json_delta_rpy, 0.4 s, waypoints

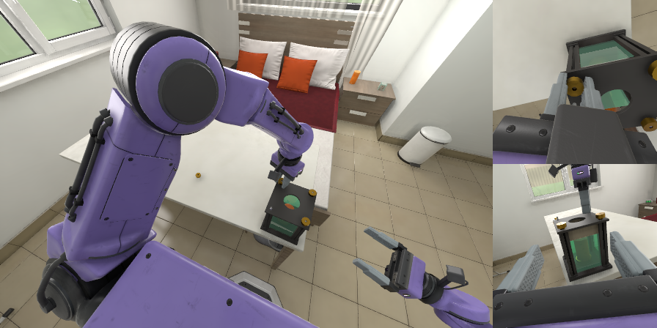R 357 -227 188, 28 96 4, 96 -28 0, 94. L 477 45 186, 0 0 -100, -42 -91 1, 24. Base. Camera 121 30 692, 58 25 -78, 39 -92 0

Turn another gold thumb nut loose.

{"right": {"position": {"x": -0.8, "y": -0.2, "z": 0.2}}, "left": {"position": {"x": -0.8, "y": -0.6, "z": -0.1}, "rotation": {"roll": 0.1, "pitch": -0.2, "yaw": -0.2}, "grip": 0.22}, "base": {"forward": 0.5, "left": -0.1, "turn_left": 0.0}}
